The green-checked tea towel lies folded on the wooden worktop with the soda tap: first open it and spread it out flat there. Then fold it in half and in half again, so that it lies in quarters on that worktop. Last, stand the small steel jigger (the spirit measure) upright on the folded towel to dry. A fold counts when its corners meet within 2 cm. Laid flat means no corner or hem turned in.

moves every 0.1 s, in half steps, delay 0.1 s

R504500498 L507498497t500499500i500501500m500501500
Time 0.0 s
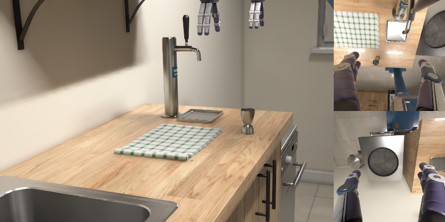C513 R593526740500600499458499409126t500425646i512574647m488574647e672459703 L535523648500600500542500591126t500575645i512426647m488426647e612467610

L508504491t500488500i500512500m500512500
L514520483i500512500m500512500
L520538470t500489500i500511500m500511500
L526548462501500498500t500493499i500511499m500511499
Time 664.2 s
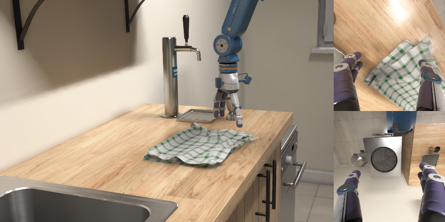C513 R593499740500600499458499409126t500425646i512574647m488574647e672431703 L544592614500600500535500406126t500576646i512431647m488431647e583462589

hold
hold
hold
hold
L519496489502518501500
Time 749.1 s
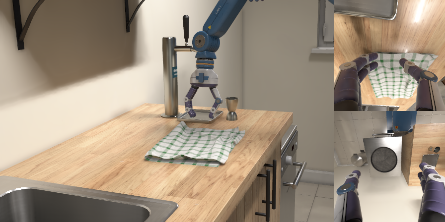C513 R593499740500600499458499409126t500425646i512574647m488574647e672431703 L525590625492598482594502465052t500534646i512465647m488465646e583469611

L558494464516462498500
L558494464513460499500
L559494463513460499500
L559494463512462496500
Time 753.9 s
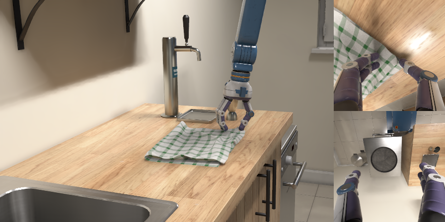C513 R593499740500600499458499409126t500425646i512574647m488574647e672431703 L547598611485599496595515526043t500530646i512470647m488471647e582464592

L506502487
L508502488500500500500
hold
hold
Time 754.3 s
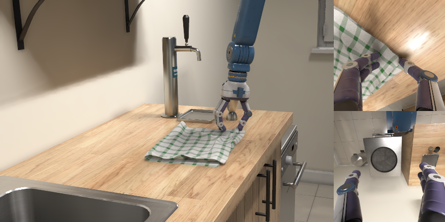C513 R593499740500600499458499409126t500425646i512574647m488574647e672431703 L546598611487599497596513526043t500530646i512470647m488471647e582464590

hold
Lt500495500i500506500m500505500
L514502490498500499500
L514502490499500497500t500495500i500506500m500505500
L514502490t500495500i500506500m500505500
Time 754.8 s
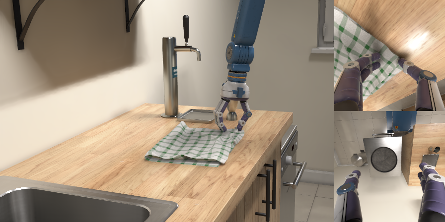C513 R593499740500600499458499409126t500425646i512574647m488574647e672431703 L546598611488599497596512526036t500527646i512474647m488474647e582464590

L514500490501500498500t500495500i500506500m500505500
Lt500495500i500506500m500505500
L512500489501500498500t500495500i500506500m500505500
L512502489499500497500t500495500i500506500m500505500
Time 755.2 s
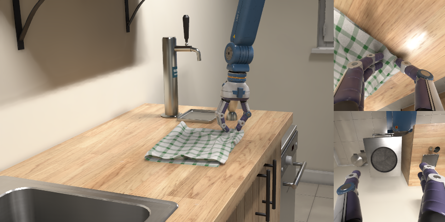C513 R593499740500600499458499409126t500425646i512574647m488574647e672431703 L547598611490599498596510526025t500522646i512481647m488479647e581465590

L514502490t500495500i500506500m500505500
L513500492499500497500t500495500i500506500m500505500
L511500491t500495500i500506499m500505500
L512500489t500495500i500507499m500505500
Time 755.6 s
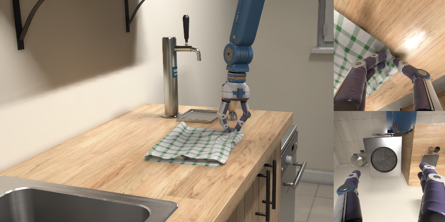C513 R593499740500600499458499409126t500425646i512574647m488574647e672431703 L547599611492600498596508526013t500516646i512487647m488485647e581465590

L512500489501498498500t500495500i500506500m500505500
Lt500495500i500505500m500505500
L511500491499500497500t500494500i500505500m500505500
Lt500494500i500506500m500506500
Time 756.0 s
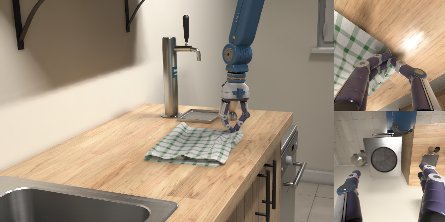C513 R593499740500600499458499409126t500425646i512574647m488574647e672431703 L548599611494600499596506526002t500510646i512494647m488490647e581465589

Lt500494500m500506500
Lt500493499i500505499m500507499
Lt500496498i500504498m500505498
Lt500488494i500511495m500510496
Lt500479489i500517492m500516492
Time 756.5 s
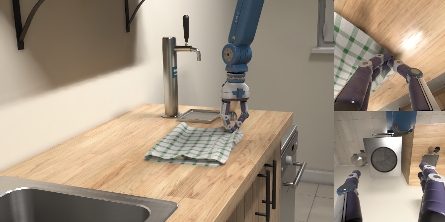C513 R593499740500600499458499409126t500425646i512574647m488574647e672431703 L548599611495600499596505526000t500507647i512496648m488493648e581465590

Lt500473484i500522488m500521489
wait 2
Li500520489
Lt500475485
L508496488
L508492488
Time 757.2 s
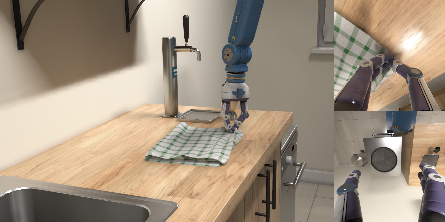C513 R593499740500600499458499409126t500425646i512574647m488574647e672431703 L548599611495600499596505526000t500505646i512498647m488494647e581465590

L506486487
L506484487500500500500
L503482488
L499480487499500497500
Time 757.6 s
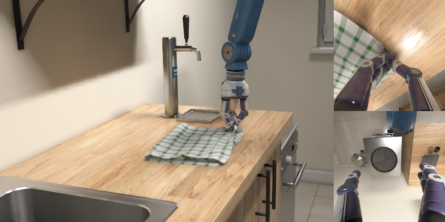C513 R593499740500600499458499409126t500425646i512574647m488574647e672431703 L548597611495600499597505526000t500504646i512499647m488495647e582464588

L496478488501498496500
L496478488501498496500
L497482486501500496500
L499486487
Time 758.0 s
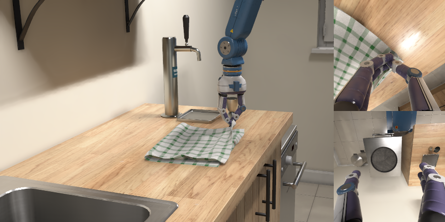C513 R593499740500600499458499409126t500425646i512574647m488574647e672431703 L546593610498600500596502526000t500503645i512500647m488495647e583462585

hold
hold
L506498492
hold
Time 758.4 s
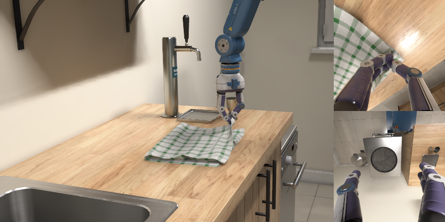C513 R593499740500600499458499409126t500425646i512574647m488574647e672431703 L545591610500600500597500526000t500503645i512501646m488495647e583462584

hold
L507498490498500499500
hold
hold
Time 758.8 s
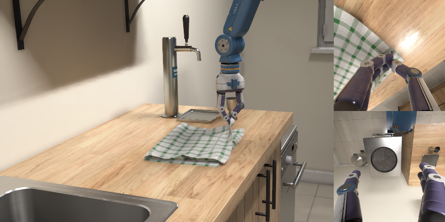C513 R593499740500600499458499409126t500425646i512574647m488574647e672431703 L545591610500600501597500526000t500502645i512501647m488495647e583462584

hold
hold
hold
L497492486500496500500
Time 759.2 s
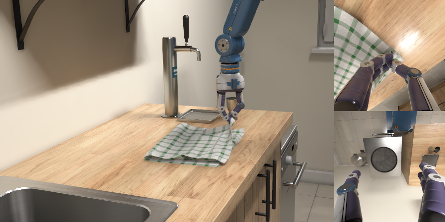C513 R593499740500600499458499409126t500425646i512574647m488574647e672431703 L545591610500600500597500526000t500502645i512501647m488495647e583462584

L489484481499494502500
L481478475499492502500
L476478472497492501500
L469482472498490499500t500479487
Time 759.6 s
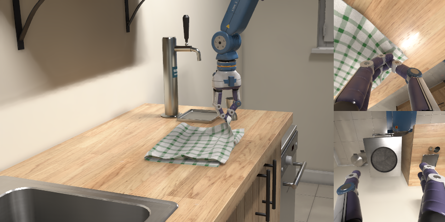C513 R593499740500600499458499409126t500425646i512574647m488574647e672431703 L541588607500600500595500530000t500502645i512500647m488495647e584461581

L464486471500490500500
L461494472499492502500
L463502473497492501500
L464508475497492501500
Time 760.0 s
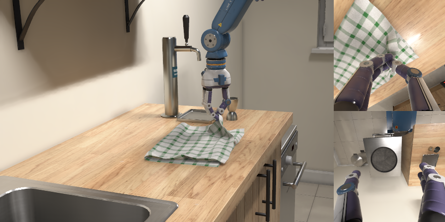C513 R593499740500600499458499409126t500425646i512574647m488574647e672431703 L532587603500600501593500536000t500502645i512499647m488495647e583463576

L462512477499494502500
L467518478499496502500
L473520479
L477522480
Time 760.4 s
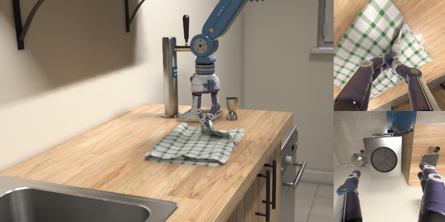C513 R593499740500600499458499409126t500425646i512574647m488574647e672431703 L524590599500600500592500539000t500502645i512499647m488495647e580469577

L482522483
L489522488
L492518490499498502500
L499514490
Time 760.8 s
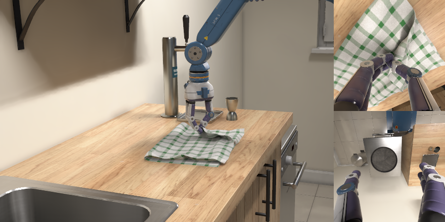C513 R593499740500600499458499409126t500425646i512574647m488574647e672431703 L519595598500600500592500539000t500502645i512501646m488495647e577475579

L501510491
L503506492
hold
hold
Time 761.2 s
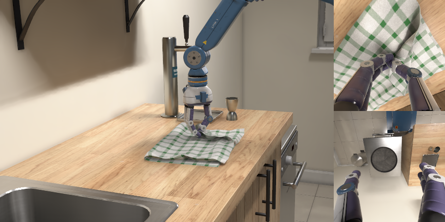C513 R593499740500600499458499409126t500425646i512574647m488574647e672431703 L519598597500600501592500539000t500502645i512501646m488495647e575477580

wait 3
L507498493
hold
L509498494
L511500495
hold
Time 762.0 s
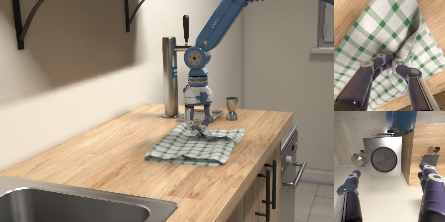C513 R593499740500600499458499409126t500425646i512574647m488574647e672431703 L519598597499600501592500539000t500502645i512501646m488495647e575477580

L509500494
hold
hold
hold
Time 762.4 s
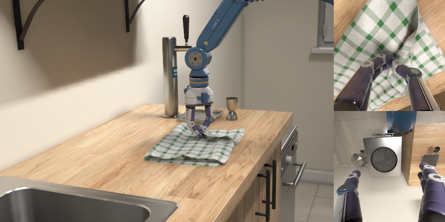C513 R593499740500600499458499409126t500425646i512574647m488574647e672431703 L520599598500600501592500539000t500502645i512501646m488495647e575477580

hold
Li500516491m500519490
Lt500490493i500506495m500510494
Lt500510499i500485500m500491498
Lt500520500i500473500m500480499
Lt500527502i500473501m500477500
Lt500523502i500478501
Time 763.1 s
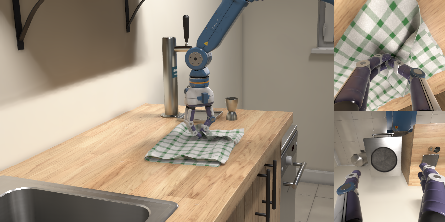C513 R593499740500600499458499409126t500425646i512574647m488574647e672431703 L520599598500600501592500539003t500509643i512491646m488488646e575477580

Lt500511501i500491500m500492500
Lm500498500
hold
L504494493
hold
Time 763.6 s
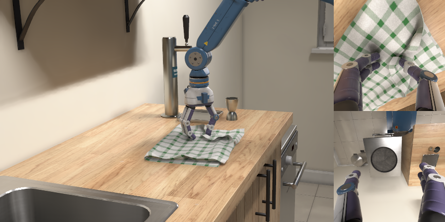C513 R593499740500600499458499409126t500425646i512574647m488574647e672431703 L520599598500600501592500539041t500530645i512472646m488472646e575477580

L506492494
L507490493
L506486492t500499500
L506484492
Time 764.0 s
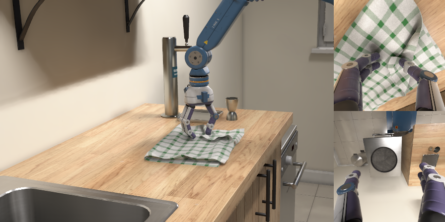C513 R593499740500600499458499409126t500425646i512574647m488574647e672431703 L520598598499600501592500539041t500530646i512472646m488472646e576477580

L506480492
L504476493
L506468494
L507464493
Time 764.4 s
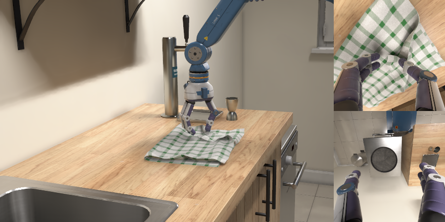C513 R593499740500600499458499409126t500425646i512574647m488574647e672431703 L519594598499600501592500539040t500529645i512472646m488472646e577475579

L507462493
L506464492
L506476492
hold
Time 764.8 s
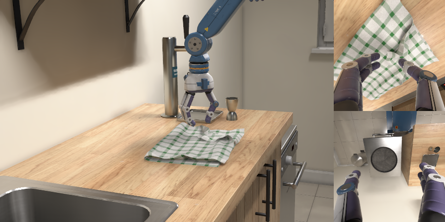C513 R593499740500600499458499409126t500425646i512574647m488574647e672431703 L520587598499600501592501539040t500529645i512472646m488472646e579470577

hold
hold
Lt500520500i500484501m500508501
Lt500521500i500483501
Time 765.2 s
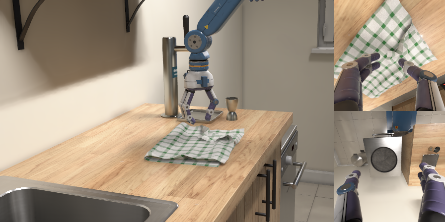C513 R593499740500600499458499409126t500425646i512574647m488574647e672431703 L520586598499600500592500539040t500529645i512472646m488472646e579470576

Lt500519500i500483501m500509501
Lt500511500i500483499m500510499
Lt500507501i500483498m500508499
Lt500506501i500483498
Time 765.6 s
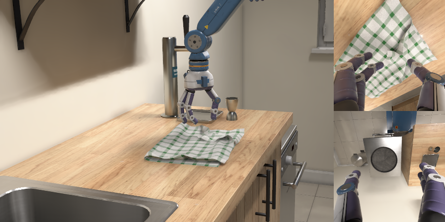C513 R593499740500600499458499409126t500425646i512574647m488574647e672431703 L520586598499600500592500539066t500550646i512453648m488481647e579470576

Lt500506501i500486498
Lt500506500i500489498
Lt500507500i500491498
Lt500507500i500492499
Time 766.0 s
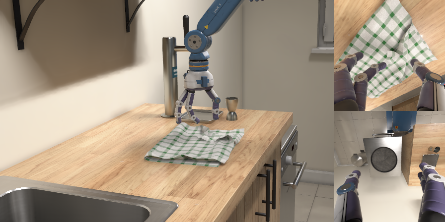C513 R593499740500600499458499409126t500425646i512574647m488574647e672431703 L520586598499600500592500539080t500558647i512434645m488487646e579470576

Lt500506500i500494499
Lt500507499i500494499
L506496494498500499500t500507499i500494499
L511496502496508499500t500507499i500494499
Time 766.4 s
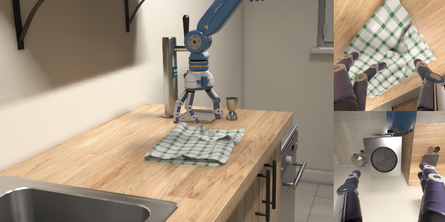C513 R593499740500600499458499409126t500425646i512574647m488574647e672431703 L520586598499600500592500539093t500566647i512426644m488487646e579470576

L518496510493516500500t500506498i500494498
L524496518490524501500t500504499i500494498
L528496523487530501500t500502499i500494497
L529498525487532501500t500499500i500495498
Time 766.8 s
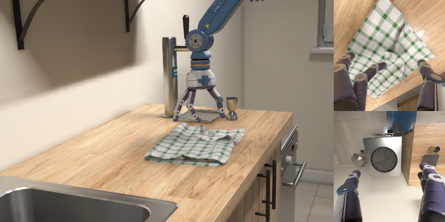C513 R593499740500600499458499409126t500425646i512574647m488574647e672431703 L522586601500600496596502529104t500574645i512418642m488487646e580468581

L528498523488534499500i500495497
L526496525488534499500i500496498
L528496526487534501500
L528496526487532501500t500499500
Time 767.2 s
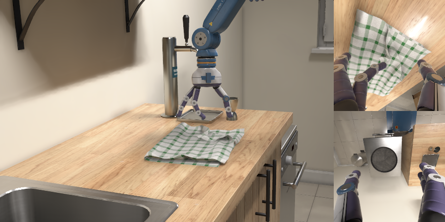C513 R593499740500600499458499409126t500425646i512574647m488574647e672431703 L527586607498599488600503504106t500573645i512412639m488487646e581465590

L528498523488530499500
L528502523490528501500
L526506522493522500500
L521512519496514499500
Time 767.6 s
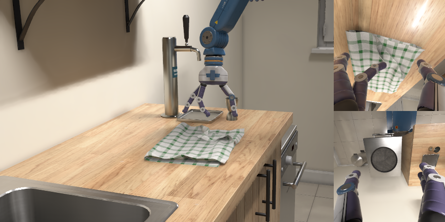C513 R593499740500600499458499409126t500425646i512574647m488574647e672431703 L532586613493598480598503481106t500572645i512411638m488487646e584463601

L519518518
L517518514
L515514510
L511506502
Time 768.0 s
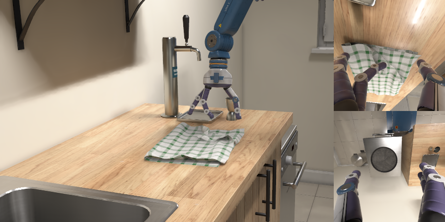C513 R593499740500600499458499409126t500425646i512574647m488574647e672431703 L535590618493597479597502474106t500572645i512411638m488487646e585464609

hold
L503498495
hold
hold
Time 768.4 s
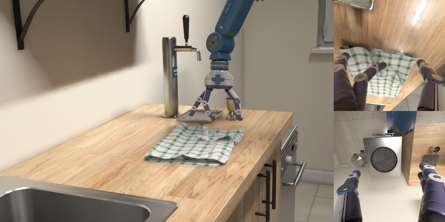C513 R593499740500600499458499409126t500425646i512574647m488574647e672431703 L536591619493598479597502475106t500572645i512411638m488487646e585465610

hold
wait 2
L502498494
hold
hold
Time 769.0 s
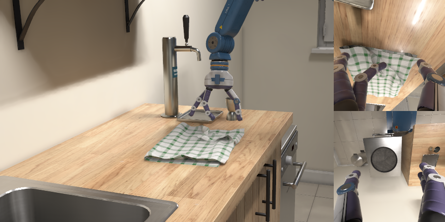C513 R593499740500600499458499409126t500425646i512574647m488574647e672431703 L536591618493598479597502475106t500572645i512411638m488487646e585465609

hold
L509498494501496503500t500484500i500527508m500488500
L514496490502492504500t500481500
L518496488506488506500t500483500i500524506
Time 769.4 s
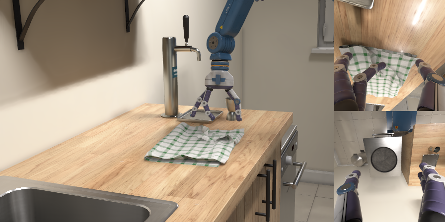C513 R593499740500600499458499409126t500425646i512574647m488574647e672431703 L537591618492598480597503476094t500564646i512423644m488482647e585464609

L520496485506486506500t500489500i500516502
L521498483506484506500t500491500i500513500
L521498483506484506500t500491500i500512500
L523498484506484506500t500490500i500512500
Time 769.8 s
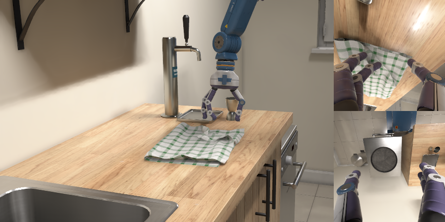C513 R593499740500600499458499409126t500425646i512574647m488574647e672431703 L540591616490598483599508487071t500548646i512446647m488475647e586462606

L524498482506482506500t500491500i500512500
L523498480506482506500t500489500i500512500
L523498480506484506500t500488500i500512500
L525498481506484506500t500489500i500512500
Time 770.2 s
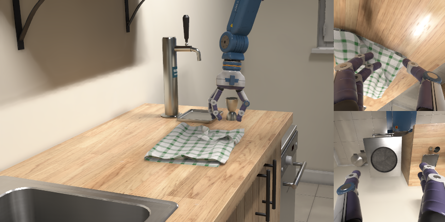C513 R593499740500600499458499409126t500425646i512574647m488574647e672431703 L544590614488598487599512499052t500536646i512459647m488475647e586459601

L525498481506484506500t500495500i500512500
L525500481506484506500i500501500m500501500
L527502482506484506500t500494498i500503499m500504499
L528500480506484506500t500498500i500505500m500499500
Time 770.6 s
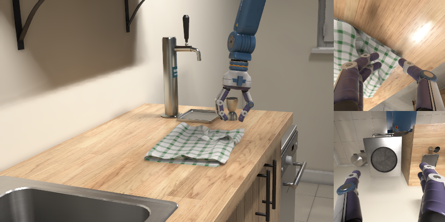C513 R593499740500600499458499409126t500425646i512574647m488574647e672431703 L548590612486598490598515511040t500529646i512469647m488475646e587458596

L529500479506482506500t500496499i500505499m500502499
L529502479506482506500t500492498i500508499m500505499
L529504481506484506500t500501500i500502500m500499500
L526508483506488506500t500503501m500497501
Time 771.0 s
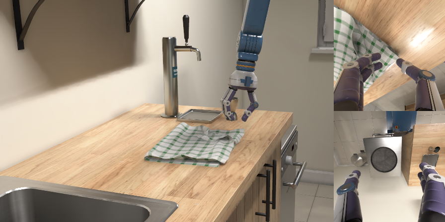C513 R593499740500600499458499409126t500425646i512574647m488574647e672431703 L552590610483598493595519524028t500522644i512475646m488478646e587456591

L522514486504492505500i500499501
L517518490
L516522491
L512522493
